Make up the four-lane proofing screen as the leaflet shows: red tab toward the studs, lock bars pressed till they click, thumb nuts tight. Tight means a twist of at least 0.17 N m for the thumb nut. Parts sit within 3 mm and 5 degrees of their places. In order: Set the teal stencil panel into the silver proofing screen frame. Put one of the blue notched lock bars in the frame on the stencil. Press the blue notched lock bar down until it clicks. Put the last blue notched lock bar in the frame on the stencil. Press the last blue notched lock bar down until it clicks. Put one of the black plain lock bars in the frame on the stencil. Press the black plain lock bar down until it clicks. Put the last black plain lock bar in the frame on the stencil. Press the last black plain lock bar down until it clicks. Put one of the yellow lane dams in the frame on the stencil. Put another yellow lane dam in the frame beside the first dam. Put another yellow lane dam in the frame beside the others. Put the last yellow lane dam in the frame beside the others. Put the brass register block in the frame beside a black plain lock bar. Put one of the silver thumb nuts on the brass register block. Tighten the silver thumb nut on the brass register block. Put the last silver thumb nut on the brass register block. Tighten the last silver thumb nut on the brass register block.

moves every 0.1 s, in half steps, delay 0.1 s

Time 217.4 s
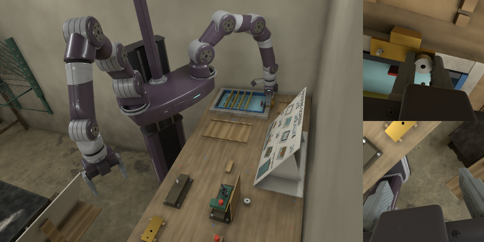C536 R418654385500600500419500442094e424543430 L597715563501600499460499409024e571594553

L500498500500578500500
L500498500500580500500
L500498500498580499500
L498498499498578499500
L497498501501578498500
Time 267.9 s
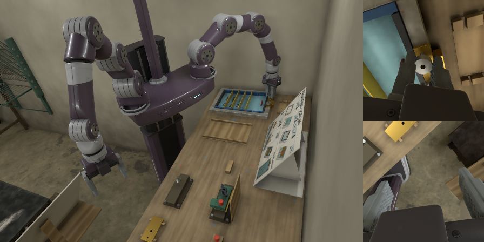C536 R418654385500600500419500442094e424543430 L603711576499600500563500422024e572594561

hold
L498498499
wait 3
L497500501
L497502501
hold
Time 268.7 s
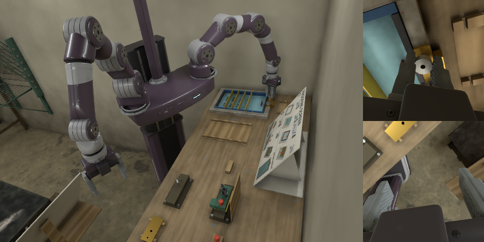C536 R418654385500600500419500442094e424543430 L603712576499600500563500422024e572594561

hold
L497500501
hold
L498500499
L498500499
hold
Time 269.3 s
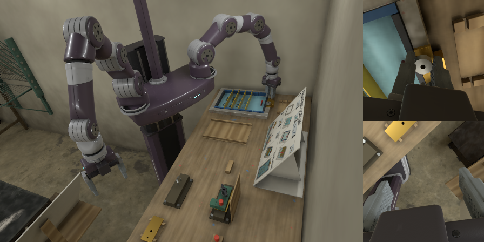C536 R418654385500600500419500442094e424543430 L603713576499600500563500422024e572595561

L499500502
L498502499
hold
hold
L497500501
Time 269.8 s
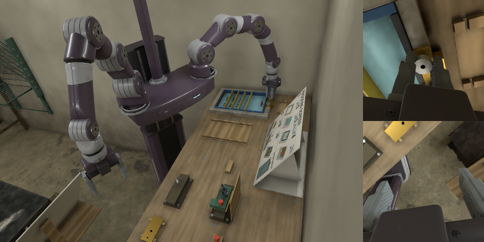C536 R418653385500600500419500442094e424543430 L603713576499600500563500422024e572596561

hold
L497500501
hold
L497500501
L497502501
hold
